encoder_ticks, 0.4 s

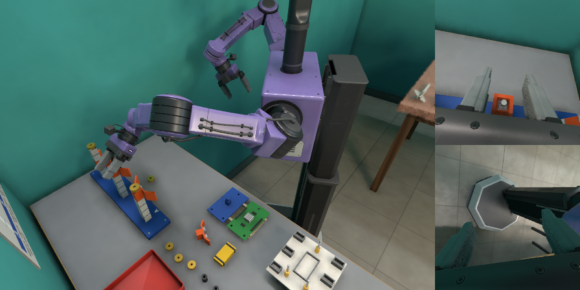R joints 151 59 36 136 -9 -108 10, 255 -222 192, -49 -1 -87, -86 16 48, 94. L joints 120 28 42 94 -84 -102 -24, 620 317 166, 43 72 -55, 85 -52 0, 46. Torso joints 713. Base. Camera 86 804 758, 21 -74 -64, -97 -22 -6
3771,2717,2454,3597,1943,816,2158,94,3416,2362,2520,3121,1094,887,1776,46,713,0,0,2048

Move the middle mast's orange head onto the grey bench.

3768,2716,2454,3595,1942,815,2156,94,3411,2359,2520,3118,1093,890,1777,8,713,0,0,2048
